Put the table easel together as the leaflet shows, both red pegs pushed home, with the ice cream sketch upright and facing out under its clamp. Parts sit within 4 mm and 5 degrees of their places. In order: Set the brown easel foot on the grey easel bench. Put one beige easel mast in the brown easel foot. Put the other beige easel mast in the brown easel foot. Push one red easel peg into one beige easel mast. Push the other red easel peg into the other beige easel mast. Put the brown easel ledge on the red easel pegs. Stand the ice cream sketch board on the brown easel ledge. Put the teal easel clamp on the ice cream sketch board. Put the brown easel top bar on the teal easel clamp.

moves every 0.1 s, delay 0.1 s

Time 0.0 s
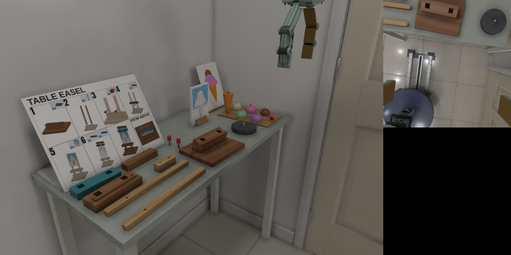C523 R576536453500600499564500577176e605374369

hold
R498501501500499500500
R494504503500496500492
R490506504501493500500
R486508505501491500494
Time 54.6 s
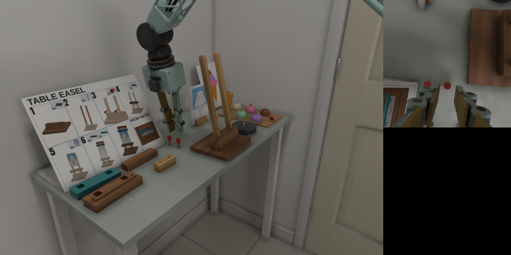C523 R483599485513598515577500436030e538446403

hold
hold
hold
R501502500
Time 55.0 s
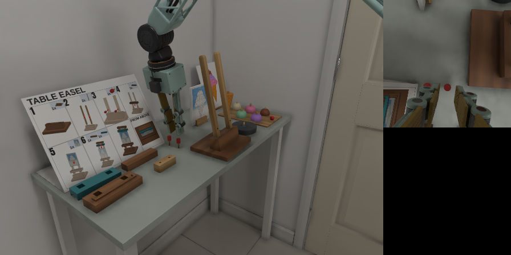C523 R483599485513598515577500436030e538446403

R501504500
R500506500
R500507501
R501509501
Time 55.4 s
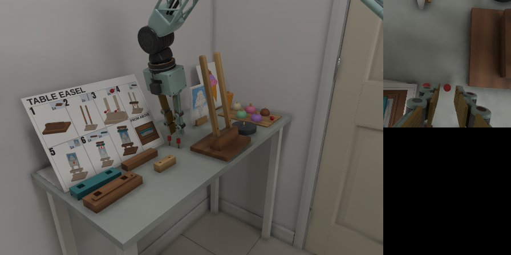C523 R483601485513598515577500436030e538446403

R502511501
R502512501
R502511502
R501509502
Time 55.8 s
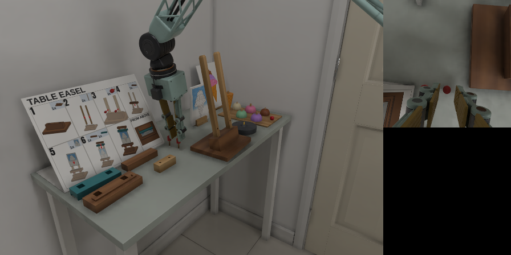C523 R484606485513598515577500436030e537449405

R501508501
R501506500
R501504501
R501502501
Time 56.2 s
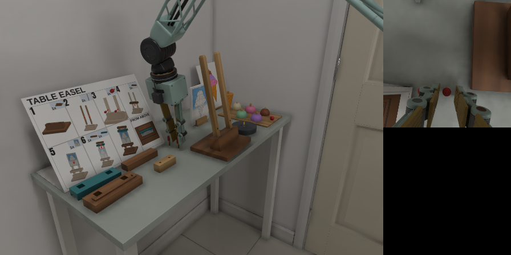C523 R484609486513598515577500436030e536450406

hold
hold
hold
R499500500500500500493
R499499500
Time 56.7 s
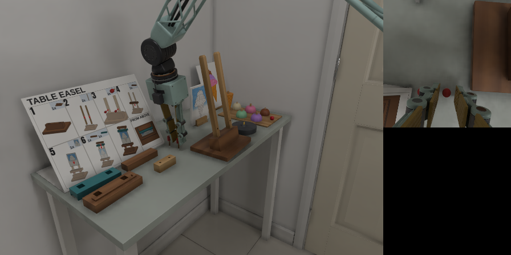C523 R485609486513598515577500436030e536450407

hold
hold
hold
R500500500500500500478
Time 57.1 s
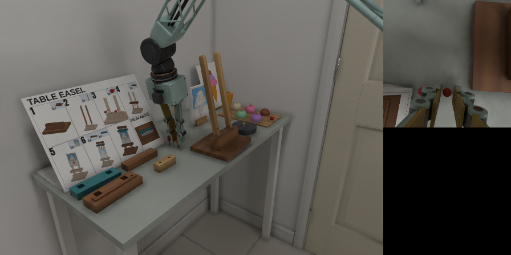C523 R484609486513598515577500436023e536450407

hold
hold
hold
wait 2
R500498500
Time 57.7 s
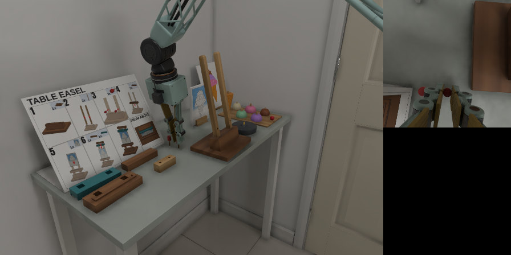C523 R484609486513598515577500436015e536450407

R500492500e500493500
R500484500e500485500
R500476500e500479500
R500474500e501477499
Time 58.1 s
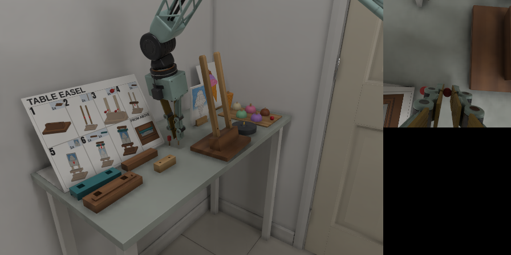C523 R484604486513598516577500436015e536447406

R500478500e500479500
R500480500e499480501
R500480500e499480501
R500479500e499480500
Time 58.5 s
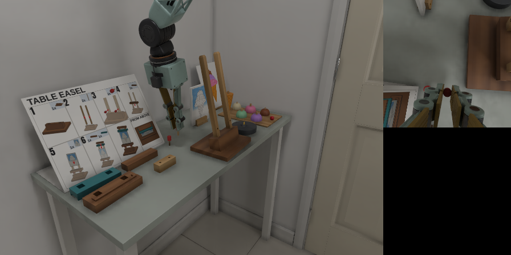C523 R484594486513598515577500436015e537438406

R500485500e498483502
hold
hold
hold
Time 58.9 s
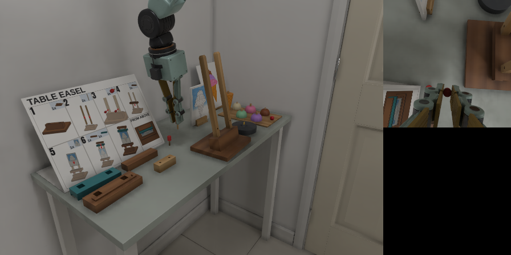C523 R484589486513598515577500436015e536431407

R500498500
hold
hold
R501499497499499501500
R502498494499499503500
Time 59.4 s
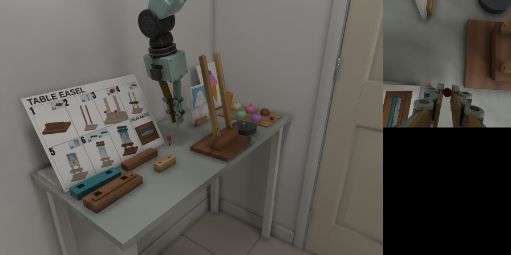C523 R484589486513598515577500436015e536431406

R504497490499499506500
R505497486498498508500
R507496481496496509500
R508496477495496510500
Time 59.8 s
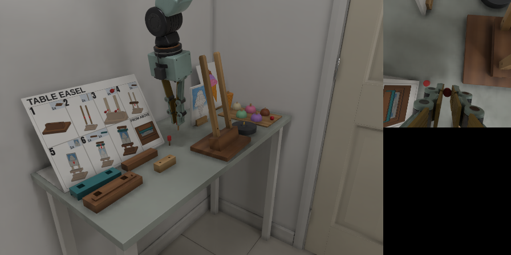C523 R486588481504599514579506439015e543423404

R508495475495496511500
R509494476495496512500
R510495477495496512500
R510496479496497512500
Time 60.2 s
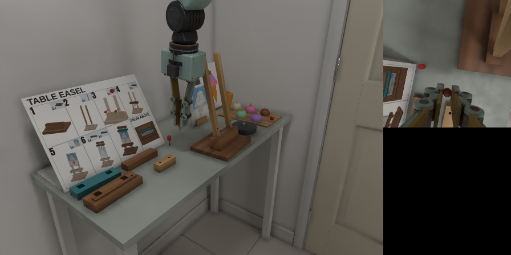C523 R489586472490599511581514443015e550416401

R510497482496497511500
R511497484497497511500
R512498486498497510500
R512498488499497509500
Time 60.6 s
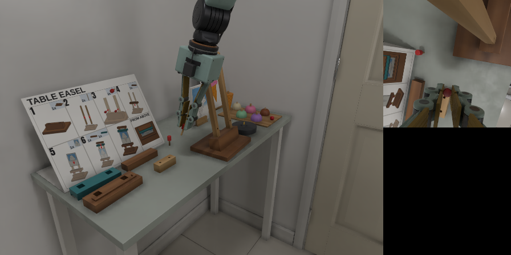C523 R494585463472596507580527446015e561409400

R512498490500498508500
R512500491500498508500
R512499492501498508500
R512500493501498507500
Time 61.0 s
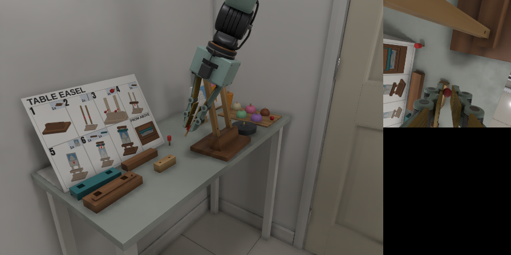C523 R499584458460592507577537449015e568406401

R512500493501499507500
R514501494502499508500
R515501495503498509500
R517501496503499509500
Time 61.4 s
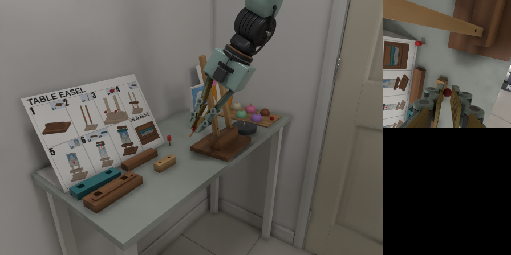C523 R505584455450586509573548451015e574405403

R518502496504499510500
R519503497505499510500
R520503500505500511500
R520503502506501511500
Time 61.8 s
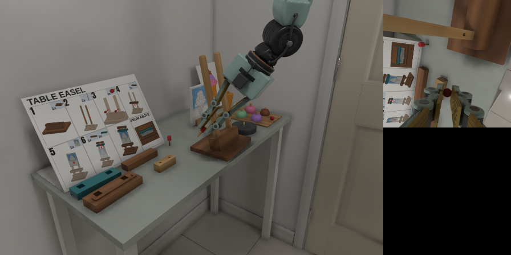C523 R513585454439577515566561456015e581408410

R520503504507502510500
R520504506507503509500
R520504509507503509500
R520504510507504509500
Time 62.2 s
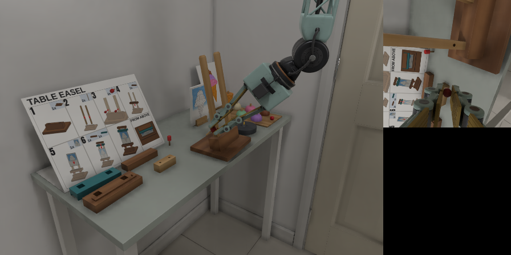C523 R522586456429566525555573460015e588414421

R518504512508504508500
R517505513509505508500
R517506514508505508500
R516506515508506508500
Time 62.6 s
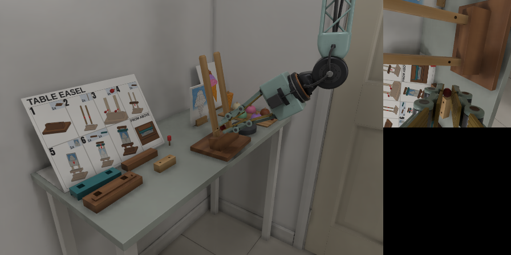C523 R530588461425555536544583467015e594425433

R516505515508506508500
R517505516509507508500
R518505517509507508500
R517505518509507507500
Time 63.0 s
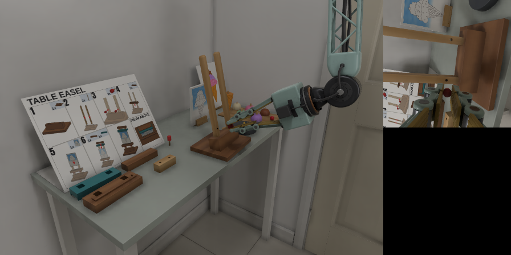C523 R538590468424542549533590473015e600439446

R517506519508508506500
R516506520508509506500
R516505520508509505500
R514505521508509505500
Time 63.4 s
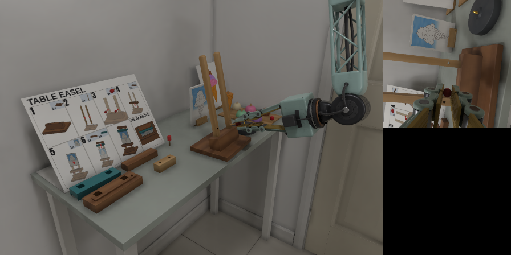C523 R546592476427531561524595481015e603454455

R512505522508510504500
R504505520507508503500
R496504514504505502500
R492503509
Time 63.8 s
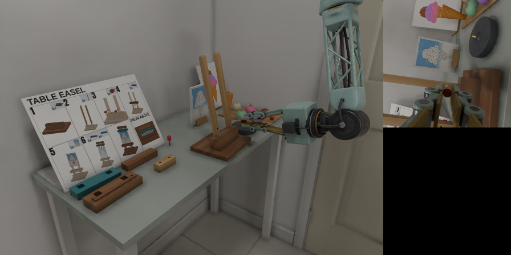C523 R551594485433521571518598488015e600464460

R491502505
R494502502
R497501500
hold
